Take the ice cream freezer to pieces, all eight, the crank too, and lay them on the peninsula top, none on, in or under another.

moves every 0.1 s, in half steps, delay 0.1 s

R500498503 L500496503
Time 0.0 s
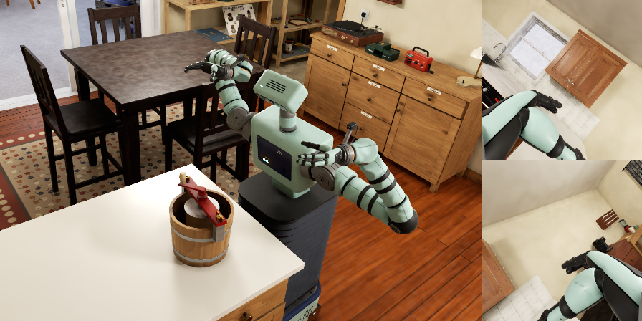C535 R477663615464502407408481535081t513490603i518589604m503589605e489686711 L558669507403497523522513597081t513510603i518411604m503411605e650733513

R502492504 L502492504
R505480507e519480509 L506480505e504484504
R507466507499500501500e532460516 L507464507499500501500e510466509
R509454508e535448516 L506452508e512452511
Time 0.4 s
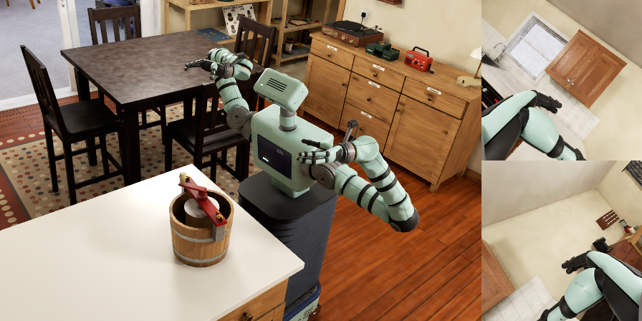C535 R477660615464501407408481535081t513490603i518589604m503589605e491684712 L559666507403496523522513597081t513510603i518411604m503411605e650731513

R505448507e535446513 L505446507e509446508
R500452503e529446510 L500452503e509448508
R499458501e524448509 L499458499e509454508
R499460501e523450508 L499460499e509456508
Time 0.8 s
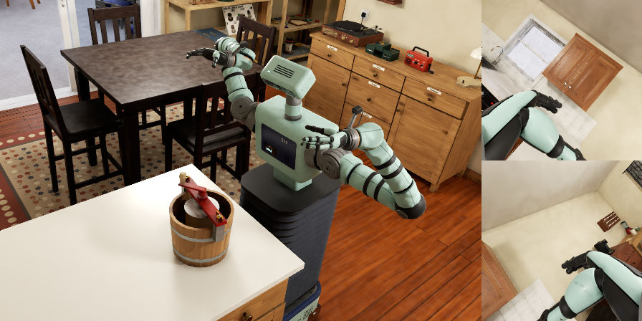C535 R479649616464501407408480535081t513490603i518589604m503589605e499672715 L560656508403496523522513597081t513510603i518411604m503411605e652719515

R499460501e523450508 L499460501e509456508
R499460501e521450506 L500460503e509456508
R500462503e519450506 L500460503e507456507
R500460503e520448505 L499458501e507454507
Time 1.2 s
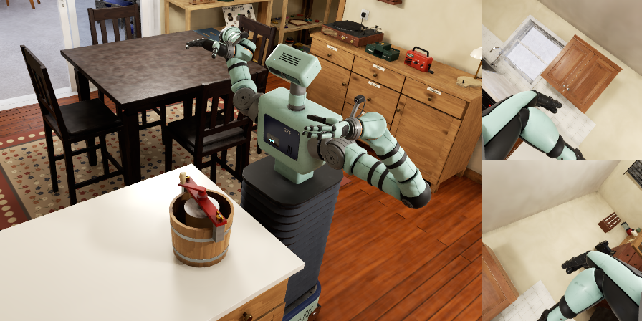C535 R478640615464501407408480535081t513490603i518589604m503589605e505658717 L559646507403496523522513597081t513510603i518411604m503411605e654707517

R499458501e520448505 L497458500e507454507
R497460500e519448503 L497462500e506456505
R496468499e517448502 L499468499e506462505
R496480499e514460502 L499480499e504474504
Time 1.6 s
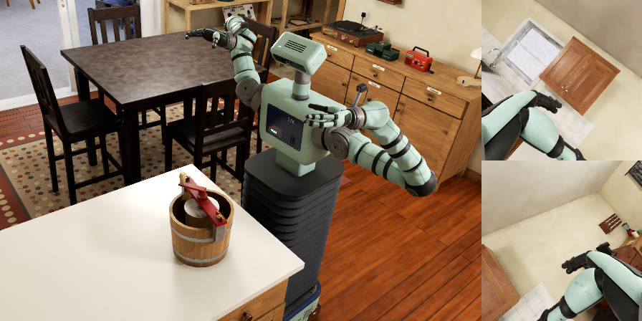C535 R478632615464501407408480535081t513490603i518589604m503589605e508649718 L559638507403496523522513597081t513510603i518411604m503411605e655699518

R497494500501500499500e508482500 L497492500501500499500e501490501
hold
hold
hold
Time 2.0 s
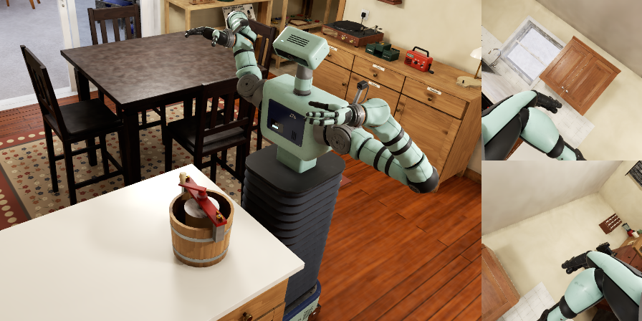C535 R478631615464502407408481535081t513490603i518589604m503589605e510644718 L559637507403496523522513597081t513510603i518411604m503411605e656696518

hold
L500496503 B499502499
B497511497
B494524493
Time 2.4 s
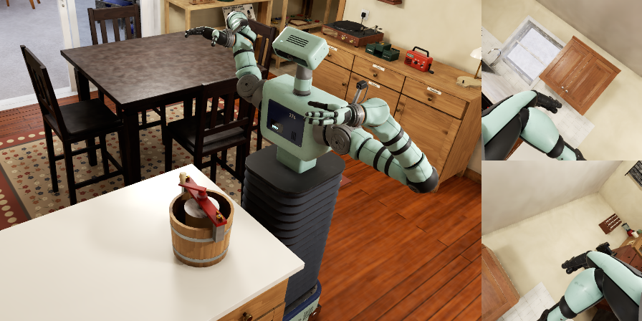C535 R477631615464502407408481535081t513490603i518589604m503589605e511644718 L558637507403497523522513597081t513510603i518411604m503411605e656696518

B490537488
B487547485
B486552484
B486551484
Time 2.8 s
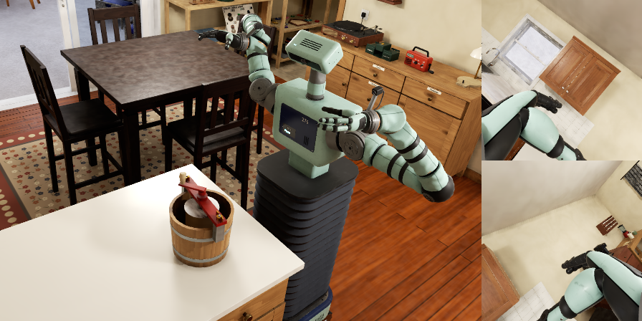C535 R493631608460502408410481539081t513490603i518589604m503589605e528643710 L569637497404497526526513596081t513510603i518411604m503411605e665697507

B488545486
B491535489
B494521493
R480502512
